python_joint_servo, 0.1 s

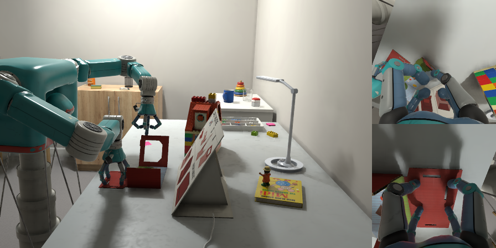R joints 64 26 -77 109 -116 88 138, 333 -48 15, 0 1 -100, -72 69 1, 72, tips 0 -43 123, 42 0 123, 0 43 123, -42 0 123. L joints 78 66 -79 115 -86 68 154, 416 206 132, 0 -21 -98, 0 98 -21, 6, tips 0 0 123, 19 0 91, 0 -19 91, -19 0 91. Torso joints 391. Base. Camera 644 -1297 538, -4 97 -23, 100 4 2
right.servo_j([1.123, 0.462, -1.346, 1.907, -2.017, 1.536, 2.402])
right.gripper.move(0.072)
right.move_thumb(0.000, -0.043, 0.123)
right.move_index(0.042, 0.000, 0.123)
right.move_middle(0.000, 0.043, 0.123)
right.move_ring(-0.042, 0.000, 0.123)
left.servo_j([1.366, 1.149, -1.375, 2.011, -1.494, 1.185, 2.686])
left.gripper.move(0.006)
left.move_thumb(0.000, 0.000, 0.123)
left.move_index(0.019, 0.000, 0.091)
left.move_middle(0.000, -0.019, 0.091)
left.move_ring(-0.019, 0.000, 0.091)
torso.move(0.391)
base.move(0.000, 0.000, 0.000)

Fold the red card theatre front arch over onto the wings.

right.servo_j([1.112, 0.463, -1.361, 1.903, -2.037, 1.528, 2.406])
right.gripper.move(0.074)
right.move_index(0.056, 0.000, 0.124)
right.move_middle(0.000, 0.044, 0.124)
right.move_ring(-0.047, 0.000, 0.124)
left.servo_j([1.320, 1.187, -1.364, 2.011, -1.480, 1.133, 2.627])
left.move_thumb(0.000, 0.000, 0.124)
left.move_ring(-0.020, 0.000, 0.091)
